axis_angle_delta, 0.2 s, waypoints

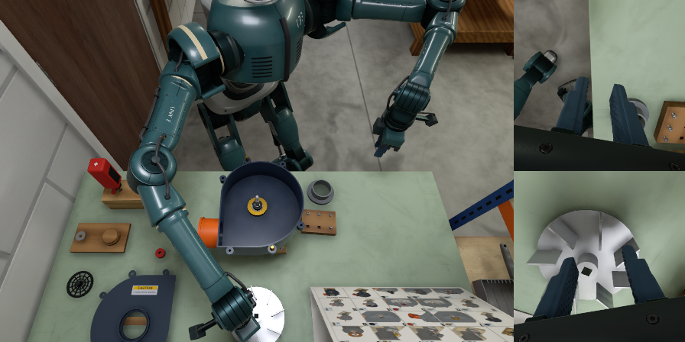R 561 -454 841, 0 0 -100, -100 -5 0, 46. L 450 128 922, 0 0 -100, 64 -77 0, 24. Base. Camera 628 -442 1635, -40 29 -87, 59 81 -1

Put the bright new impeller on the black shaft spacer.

right position: 0.0 -0.1 -0.1; rotation: -0.10 -0.25 -0.96 0.8
left position: 0.1 -0.1 0.1; rotation: -0.84 0.53 -0.12 0.1
base: -0.3 0.1 2.7
